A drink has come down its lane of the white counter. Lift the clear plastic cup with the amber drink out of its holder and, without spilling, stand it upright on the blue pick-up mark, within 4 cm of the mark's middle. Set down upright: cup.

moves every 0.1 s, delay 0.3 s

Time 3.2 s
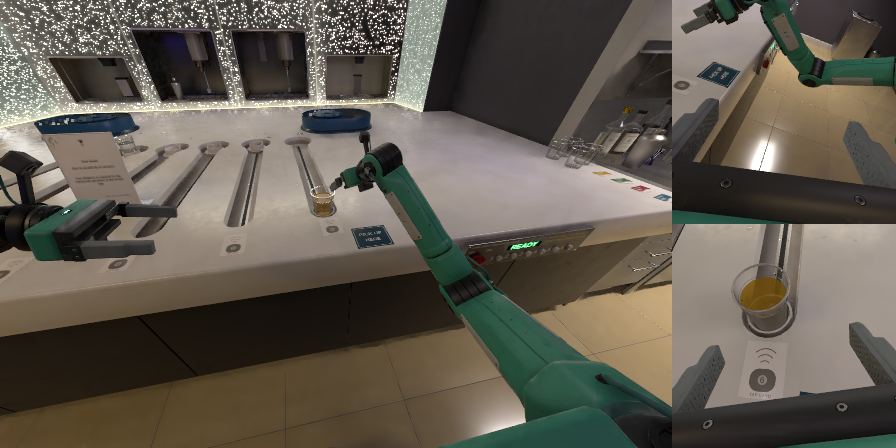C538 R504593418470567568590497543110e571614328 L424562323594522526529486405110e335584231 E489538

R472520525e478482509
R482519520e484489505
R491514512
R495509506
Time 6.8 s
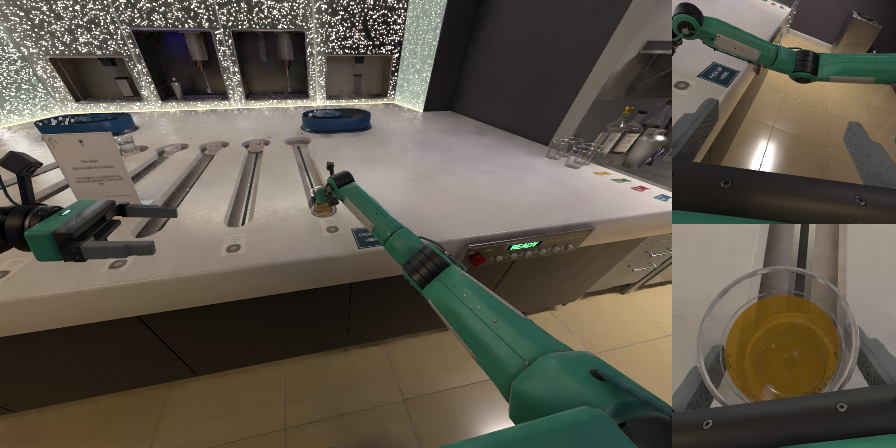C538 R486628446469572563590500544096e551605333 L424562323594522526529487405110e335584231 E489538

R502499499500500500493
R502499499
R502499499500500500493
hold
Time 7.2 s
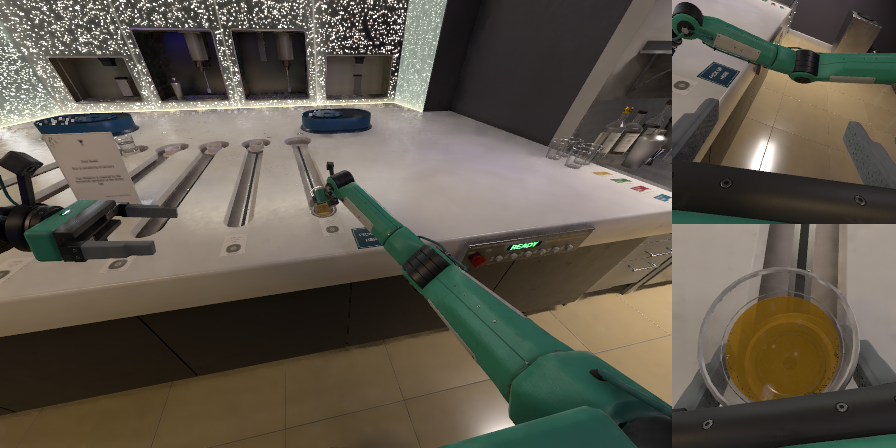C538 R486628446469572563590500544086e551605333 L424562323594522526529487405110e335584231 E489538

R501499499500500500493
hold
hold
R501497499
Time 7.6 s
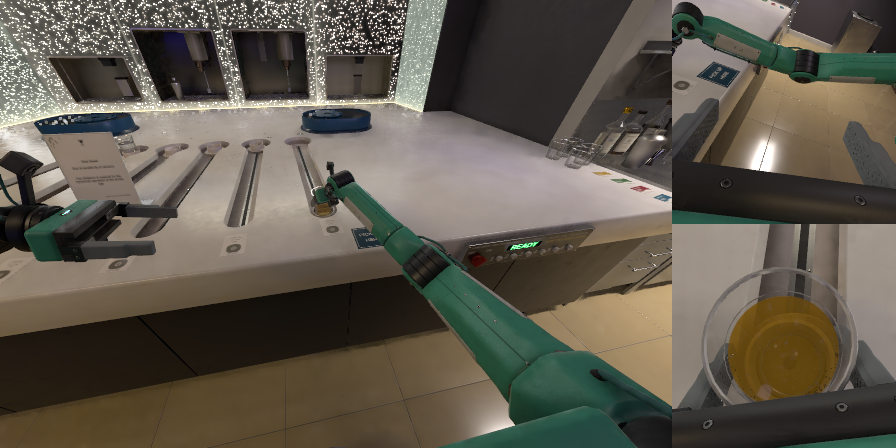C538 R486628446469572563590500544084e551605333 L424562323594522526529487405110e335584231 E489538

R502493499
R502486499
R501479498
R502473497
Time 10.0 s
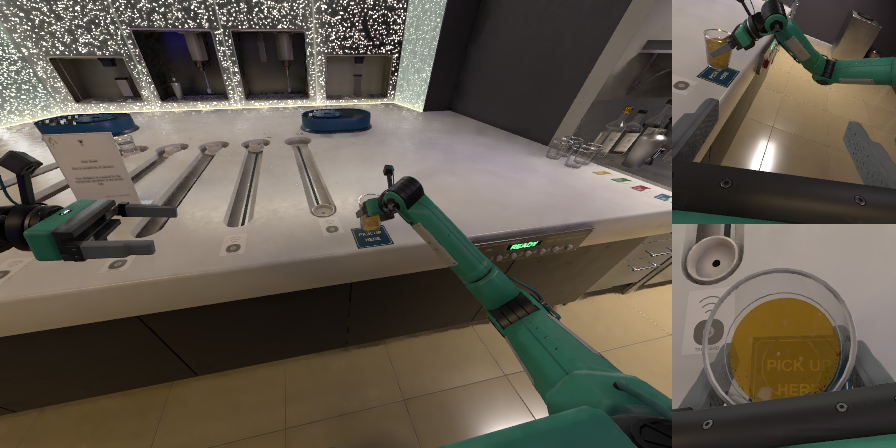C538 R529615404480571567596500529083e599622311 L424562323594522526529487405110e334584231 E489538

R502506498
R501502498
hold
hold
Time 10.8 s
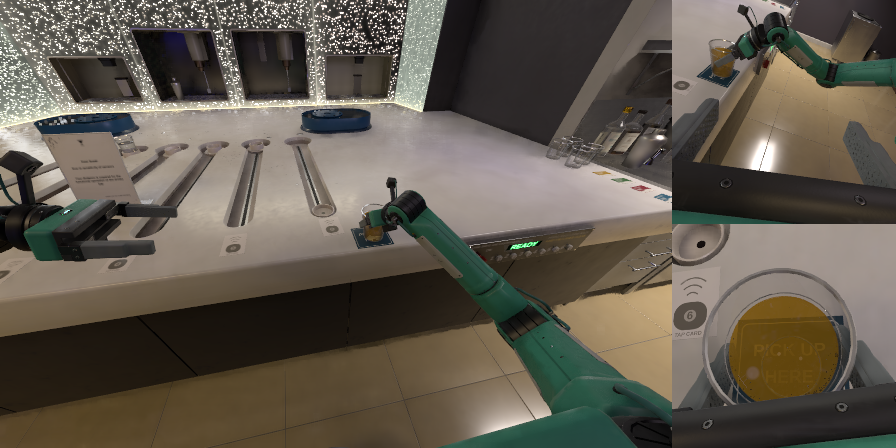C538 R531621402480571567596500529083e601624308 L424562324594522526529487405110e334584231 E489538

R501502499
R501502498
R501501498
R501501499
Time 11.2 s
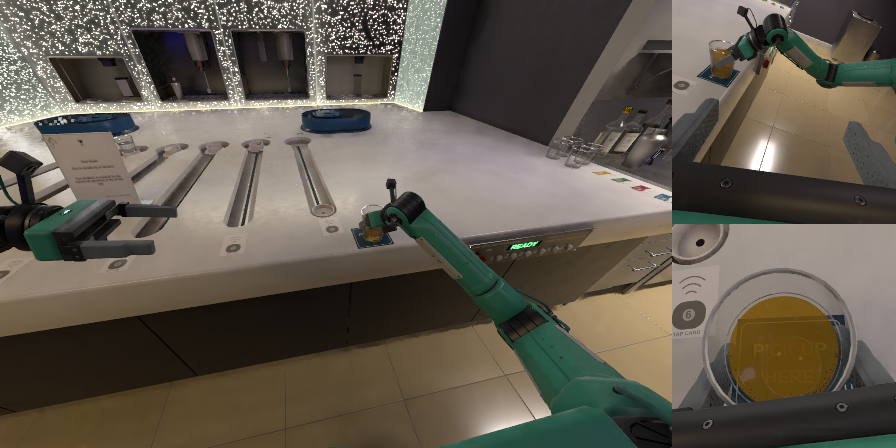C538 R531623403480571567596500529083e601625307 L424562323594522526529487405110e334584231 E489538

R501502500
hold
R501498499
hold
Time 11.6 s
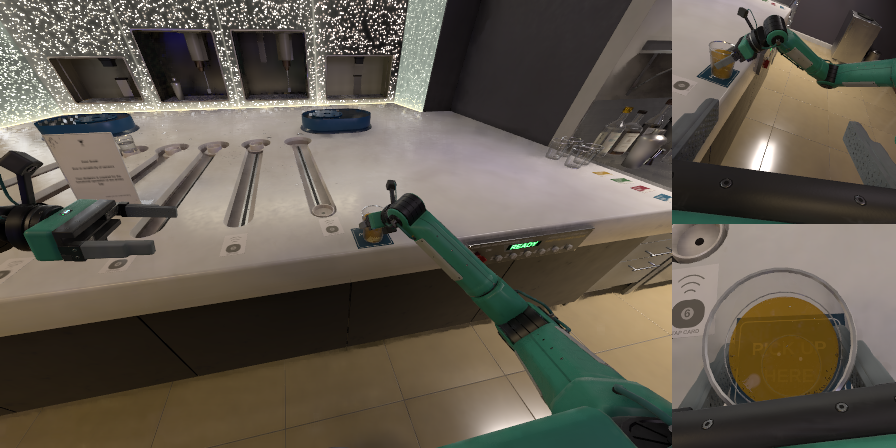C538 R531623403480571568596500529083e601625307 L424562324594522526529487405110e334584232 E489538

hold
hold
hold
hold
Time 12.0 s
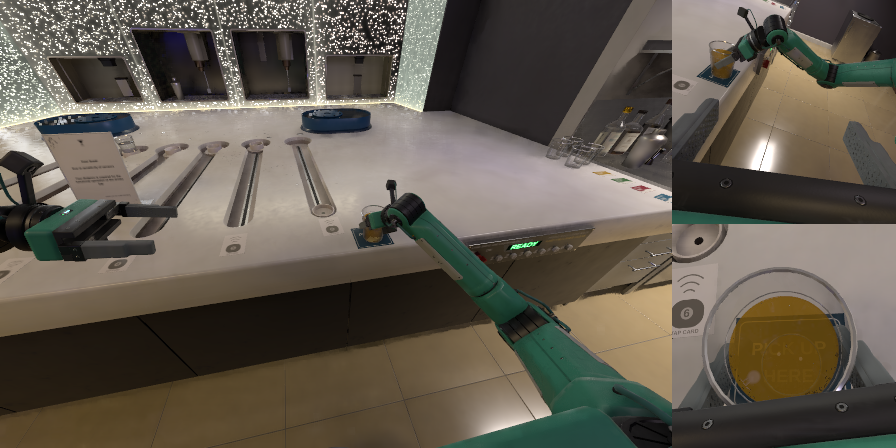C538 R531623402480571567596500529083e601625307 L424562324594522526529486405110e334584231 E489538

R500499499500500500527
hold
hold
hold
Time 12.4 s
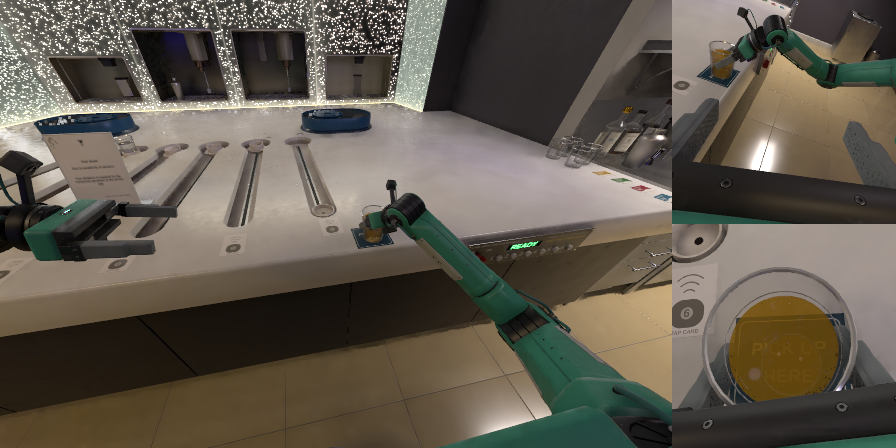C538 R531623402480571567596500529088e601625307 L424562324594522526529487405110e334584231 E489538

R501499499
R502496496
R503491492
R505486487
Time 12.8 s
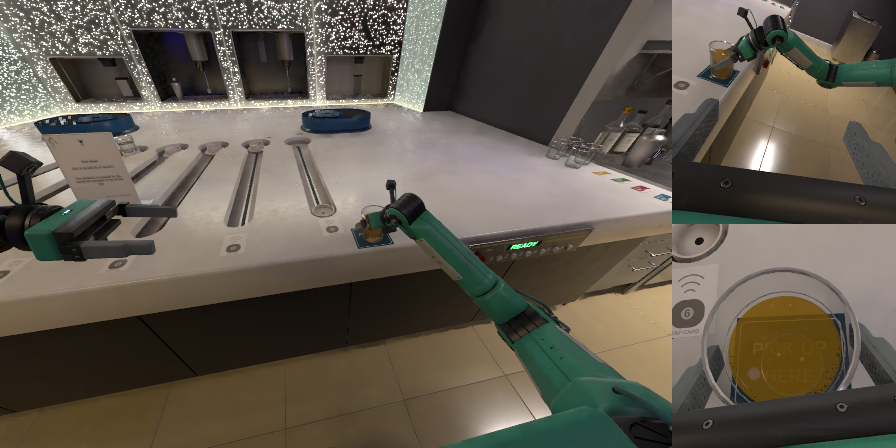C538 R531623402480571567596500529110e601625307 L424562324594522526529487405110e334584231 E489538

R506480482
R508473477
R509467474
R510463472
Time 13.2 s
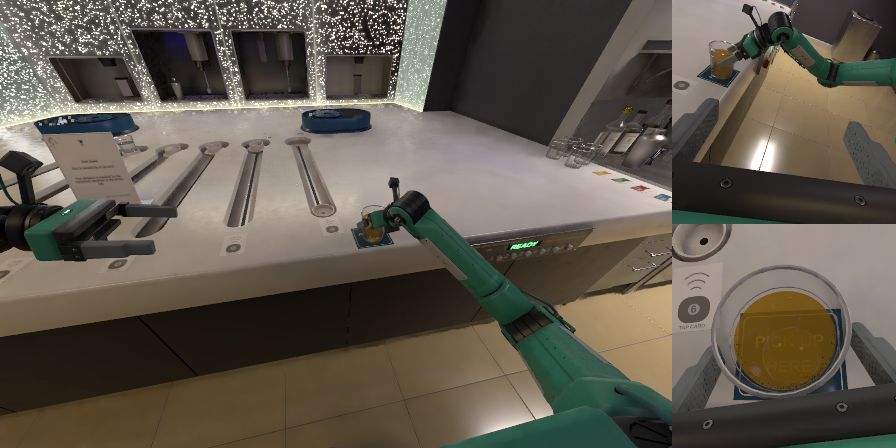C538 R532618397480571567596500529110e604623306 L424562324594522526529487405110e334584231 E489538

R510462472
R509466476
R507472482
R504481488
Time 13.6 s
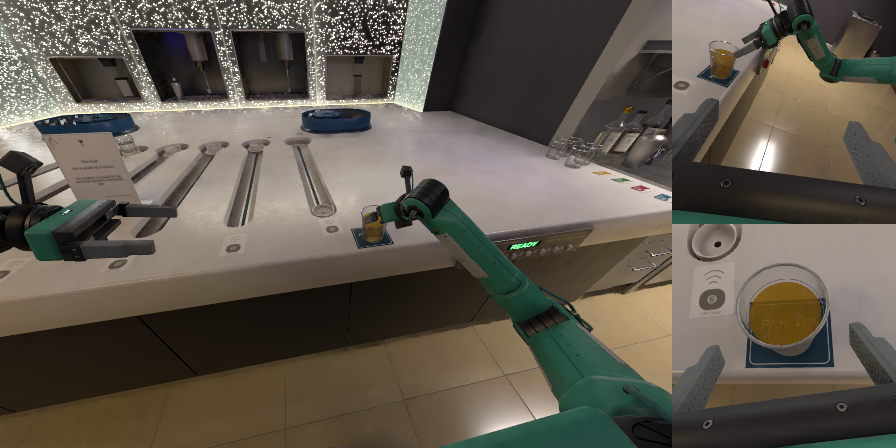C538 R535604387480571568596500529110e608620307 L424562324594522526529487405110e334584231 E489538

R503489493
hold
hold
hold
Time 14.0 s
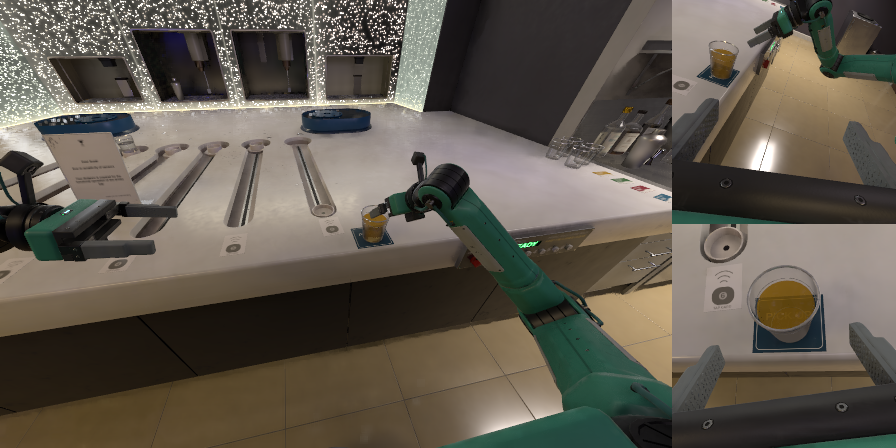C538 R537594380480571567596500529110e610615309 L424562324594522526529487405110e334584232 E489538

hold
hold
hold
hold
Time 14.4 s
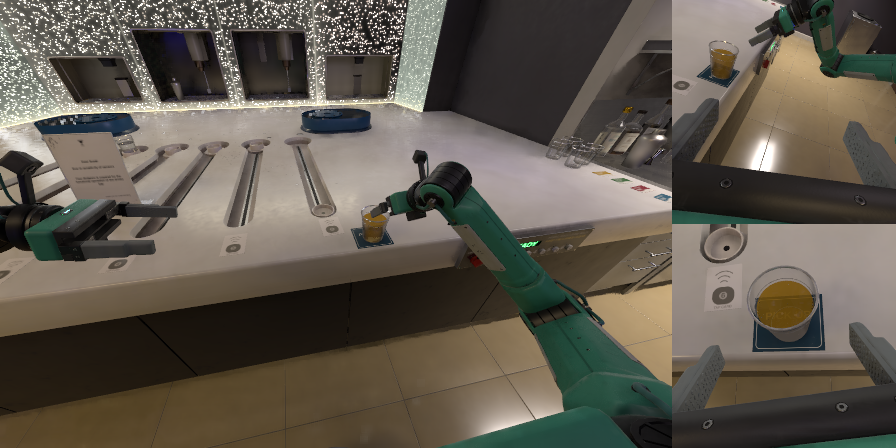C538 R538594380480571567596500529110e611614309 L424562324594522526529487405110e334584232 E489538

hold
hold
hold
hold
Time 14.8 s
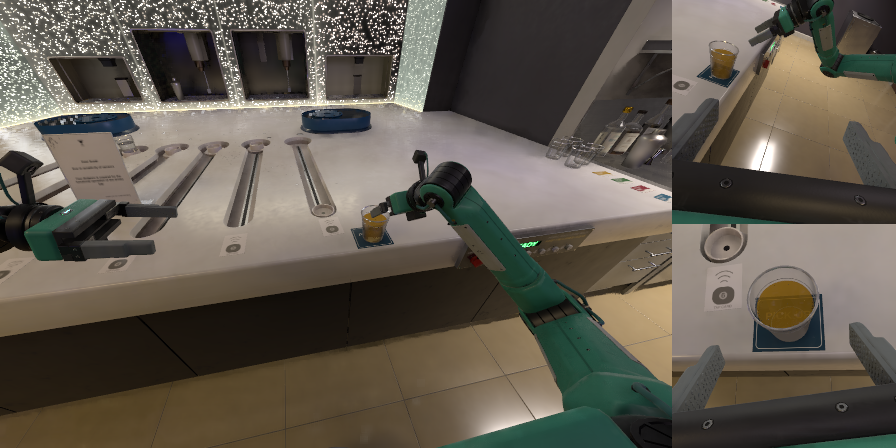C538 R538594380480571567596500529110e611614309 L424562324594522526529487405110e334584232 E489538

hold
hold
hold
hold
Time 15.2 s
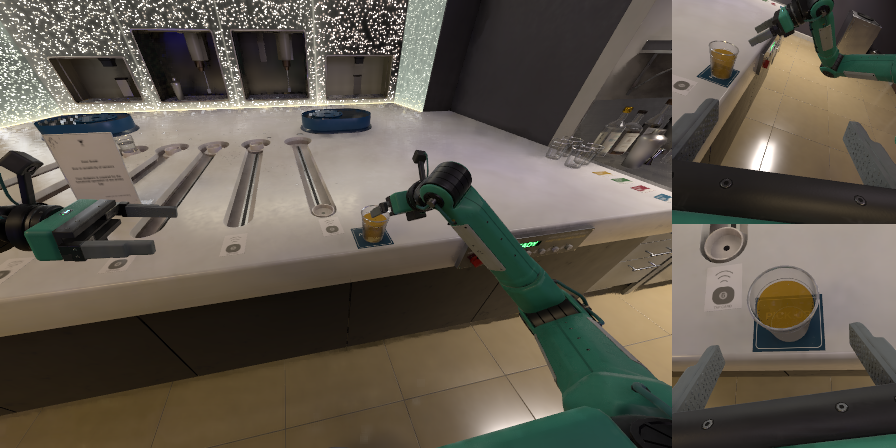C538 R538594380480571567596500529110e611614309 L424562324594522526529487405110e334584232 E489538

hold
hold
hold
hold
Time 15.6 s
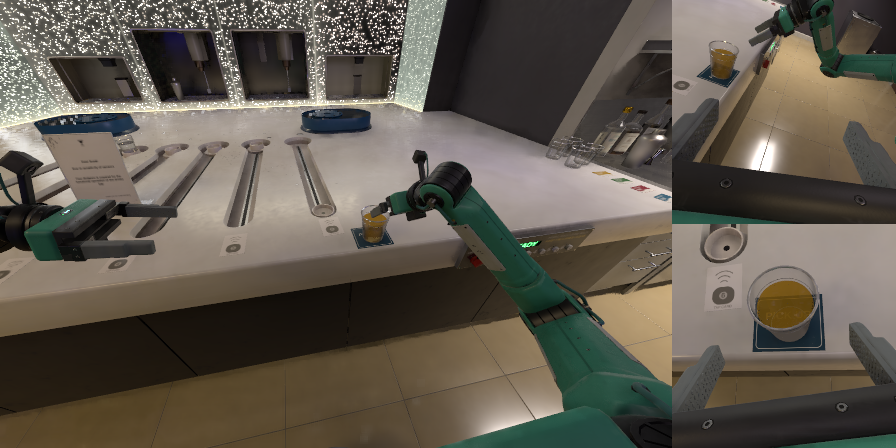C538 R538594380480571567596500529110e611614309 L424562324594522526529487405110e334584232 E489538

done
